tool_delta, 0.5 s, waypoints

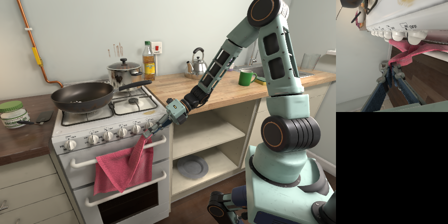R -81 408 567, -79 48 -39, 22 80 55, 2. Camera 1287, 0 47 88, 100 0 0

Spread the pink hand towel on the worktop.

R552406451484493548498
